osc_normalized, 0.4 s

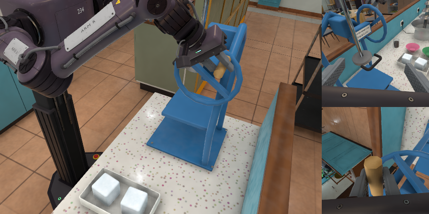R 702 -70 541, 61 40 -68, -75 0 -67, 26. L 384 243 534, 65 -69 -31, -76 -60 -25, 110. Camera 776 -648 871, -30 70 -65, 90 43 5

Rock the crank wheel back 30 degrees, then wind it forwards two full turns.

[-0.462, -0.005, -0.001, 0.000, -0.028, -0.005, 0.60, -0.013, -0.001, 0.004, 0.000, 0.000, 0.000, -1.00]
